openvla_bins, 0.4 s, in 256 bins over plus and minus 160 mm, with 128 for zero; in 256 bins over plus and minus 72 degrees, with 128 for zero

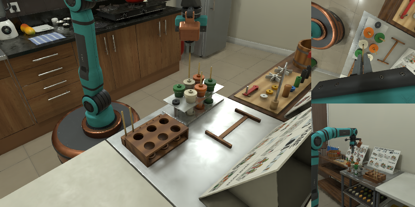R 134 -211 849, 5 82 56, 98 7 -19, 5. Camera 570, -5 -82 -56

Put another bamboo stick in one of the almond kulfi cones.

129 133 132 128 128 128 0
